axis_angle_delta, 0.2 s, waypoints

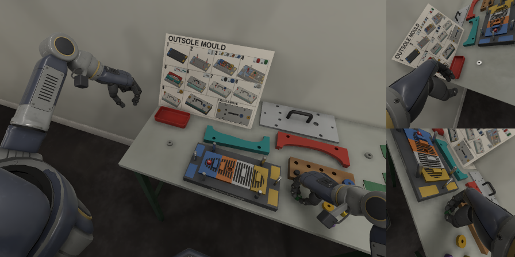R 418 -207 23, 0 0 -100, 79 61 0, 8, tips 15 35 124, 24 55 125, 7 60 125, -10 41 62, -21 39 57. L 486 401 163, 0 0 -100, -71 71 0, 24, tips 15 -27 125, 23 -66 125, 7 -66 125, -10 -40 66, -21 -39 59. Base. Camera 105 27 607, 60 22 -77, 34 -94 0

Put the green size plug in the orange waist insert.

right position: 0.0 1.1 4.2; rotation: 0.27 0.13 -0.95 0.7; gripper: 0.0; thumb: 0.1 0.9 -0.3; index: -0.1 -0.4 -0.1; middle: 0.0 -0.4 -0.1; ring: -0.1 0.1 -0.5; little: 0.0 0.1 -0.4
left position: 0.0 0.0 0.0; rotation: -0.06 -0.13 -0.99 0.5; gripper: 2.4; thumb: 0.0 0.1 0.0; middle: 0.0 0.0 0.0; ring: 0.0 0.0 -0.1; little: 0.0 0.0 -0.1
base: 0.0 0.1 0.0
